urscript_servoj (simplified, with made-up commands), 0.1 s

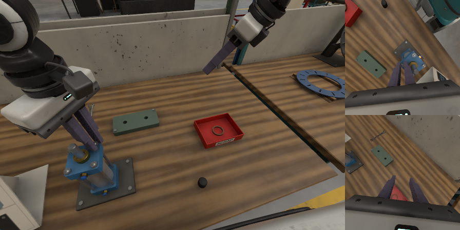R joints 123 57 -109 99 -69 67 -6, 538 -226 259, 35 35 -87, 70 -71 0, 50. L joints 115 39 -99 118 111 -88 -43, 365 134 191, 0 0 -100, -87 50 0, 12. Torso joints 365. Base. Camera 147 -16 493, 66 -14 -74, -20 -98 0
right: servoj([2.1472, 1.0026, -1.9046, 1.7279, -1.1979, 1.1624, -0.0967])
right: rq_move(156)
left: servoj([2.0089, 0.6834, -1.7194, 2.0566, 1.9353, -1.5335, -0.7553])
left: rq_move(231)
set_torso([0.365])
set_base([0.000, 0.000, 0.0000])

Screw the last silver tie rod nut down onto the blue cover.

right: servoj([2.1449, 1.0003, -1.9050, 1.7244, -1.1972, 1.1618, -0.0983])
left: servoj([1.9601, 0.6877, -1.6706, 2.0515, 1.9061, -1.5662, -1.2402])
left: rq_move(255)
